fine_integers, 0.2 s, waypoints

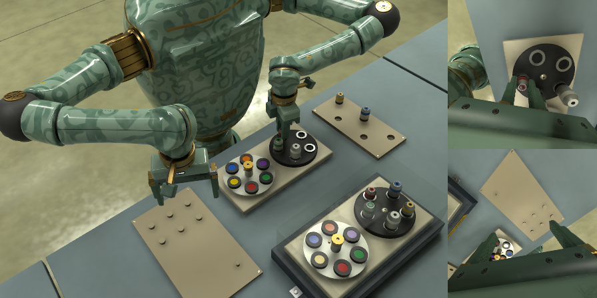R 431 -299 1042, 0 0 -100, -49 -87 0, 108. L 321 70 909, 0 0 -100, 95 -31 0, 23. Camera 936 -494 1764, -58 34 -74, 58 81 -8
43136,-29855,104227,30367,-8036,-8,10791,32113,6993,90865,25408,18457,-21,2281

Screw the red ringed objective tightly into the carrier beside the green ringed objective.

43104,-29856,104239,30366,-8036,-3,10791,32067,6989,90927,25733,18029,-45,1688
